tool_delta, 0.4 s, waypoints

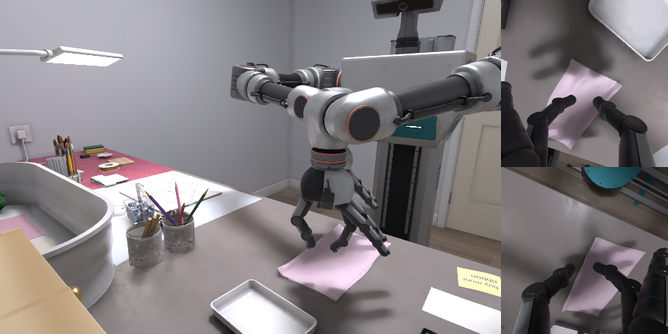R 190 289 705, -1 100 -2, 96 0 -28, 26, tips 0 -23 145, 23 101 131, 0 21 146, -23 101 131. L 131 290 516, 0 100 1, -96 -1 29, 25, tips 0 22 145, 23 -102 129, 0 -21 147, -23 -103 129. Base. Camera 373, 0 27 96, 100 1 0

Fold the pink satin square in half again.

R464477485498498444499t500500500i500502499m500501500r500502499 L478448484499498443499t500500500i500501501m500499500r500500500 B500500500
